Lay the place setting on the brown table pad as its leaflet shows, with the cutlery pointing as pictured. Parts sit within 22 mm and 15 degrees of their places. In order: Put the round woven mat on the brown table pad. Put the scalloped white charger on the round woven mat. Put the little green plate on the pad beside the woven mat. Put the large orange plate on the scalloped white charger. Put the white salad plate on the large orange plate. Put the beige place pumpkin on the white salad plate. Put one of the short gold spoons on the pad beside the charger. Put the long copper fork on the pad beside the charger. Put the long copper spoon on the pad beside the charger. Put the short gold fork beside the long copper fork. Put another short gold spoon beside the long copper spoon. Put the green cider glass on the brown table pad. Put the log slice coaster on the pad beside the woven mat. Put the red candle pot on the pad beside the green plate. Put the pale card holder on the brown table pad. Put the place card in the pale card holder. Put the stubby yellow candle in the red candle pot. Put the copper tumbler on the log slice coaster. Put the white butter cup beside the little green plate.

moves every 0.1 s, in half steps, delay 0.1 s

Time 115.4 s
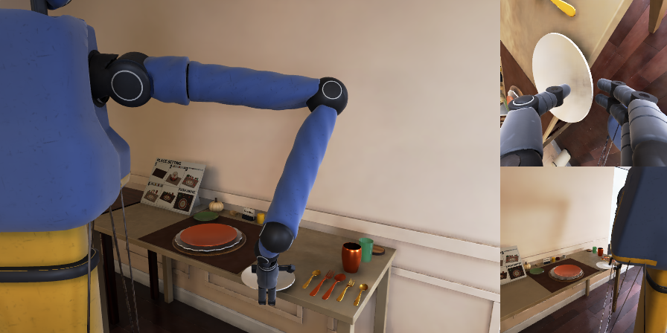C512 R516665519504581558494558419045t500465677i515533678m485533678e554505508

hold
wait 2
R495500505t500505500i500496500m500496500
R494502511t500506500m500495500
R495502509t500506500i500496500m500495500
R496500503t500506500i500496500m500495500
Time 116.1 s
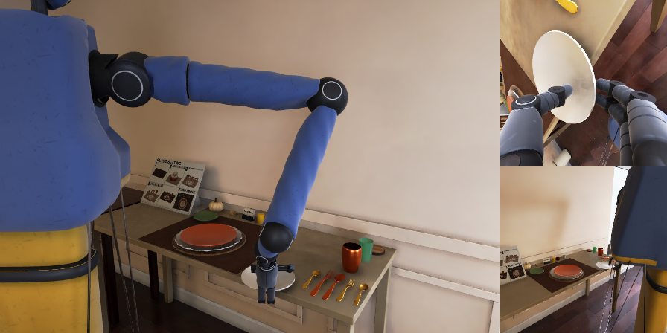C512 R515666520504581558494558419036t500471677i515529678m485529678e554505509

R498500498t500506500i500496500m500495500
Rt500506500i500496500m500495500
Rt500506500i500496500m500495500
R498500500t500506500i500496501m500495500
Rt500506500i500496501m500495500
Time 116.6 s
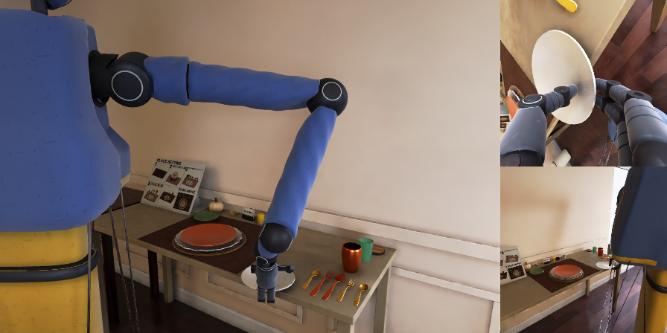C512 R515667520504581558493558419020t500480677i515524678m485521678e554506509

Rt500506500i500495500m500495500e499502494
Rt500506500i500494500m500495500
R497492496t500501500i500494500m500495500
R498476498i500494500m500495500
R498458502i500494500m500499500
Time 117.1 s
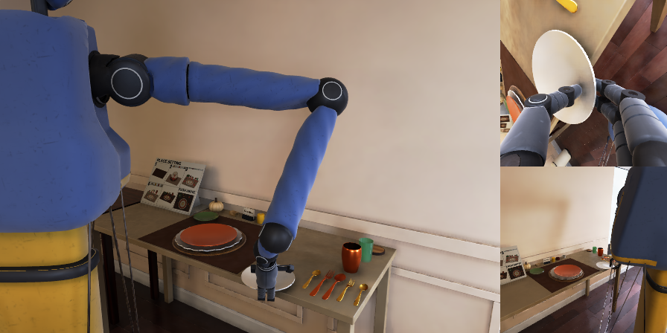C512 R515665520504581558494558419008t500485677i515516679m485515679e554504508

R501440504t500502499i500498499m500498499
R499428506t500513495i500491496m500490496
R500416512t500523489i500484492m500482492
R499408520t500527485i500479490m500477489
R500404528i500480490
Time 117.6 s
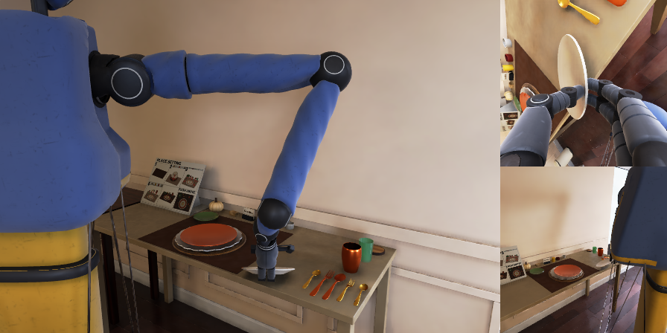C512 R515646523505581558494558419000t500491675i515511677m485511677e554481504

R499400535i500479490m500478490
R499398543m500479490
R496404553502498502500t500526484i500480491
R489426571502494502500
R480452588502490500500
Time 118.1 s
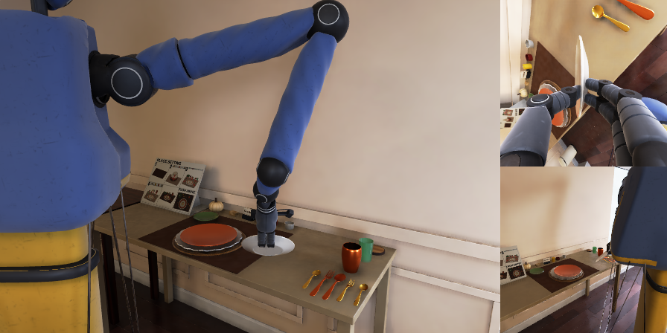C512 R515622536504582558495558419000t500490675i515511676m485511677e548450500

R474474601502488500500
R472488602502488502500
R470494602502488502500
R468494604500488500500
R465494601500488500500
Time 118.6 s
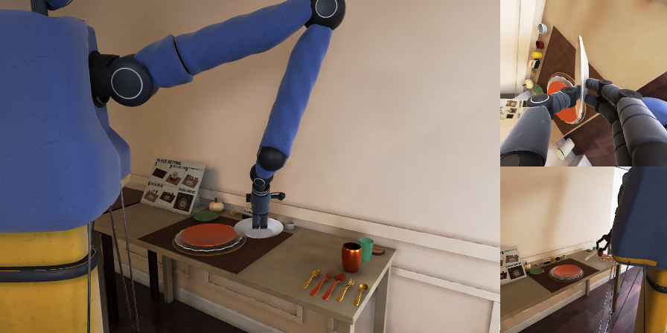C512 R508620564498582558503558418000t500490675i515511676m485511677e547447501

R463494601500488500500
R461494599502488500500
R457492598502488500500
R448492593500486500500
R441494590500486500500
